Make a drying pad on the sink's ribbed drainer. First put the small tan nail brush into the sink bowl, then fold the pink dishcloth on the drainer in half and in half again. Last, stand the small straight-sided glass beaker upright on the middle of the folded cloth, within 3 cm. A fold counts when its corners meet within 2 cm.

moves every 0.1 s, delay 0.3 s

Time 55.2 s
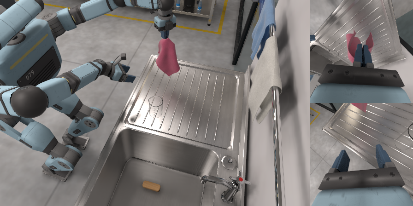C550 R471699470575556535542500409071e403634367 L514665502500600500589500546002e454648577

L496500496500479500500
L496499495500477500500
L496499496500477500500
L496500496500477500500
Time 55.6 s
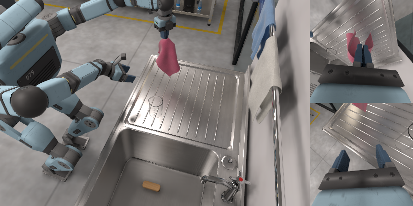C550 R471699470575556535542500409071e403634367 L514665502500600500583500556002e454648577

L496500496500477500500e498496501
L495500495499477500500
L495500495499477500500
L496500496500477500500
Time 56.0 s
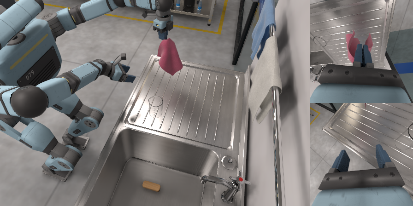C550 R471699470575556535542500409071e403634367 L512665500500600500561500579002e454648576

L496500496500476500500
L496500495500476500500
L496500495500477500500e499495499
L496500495500477500500
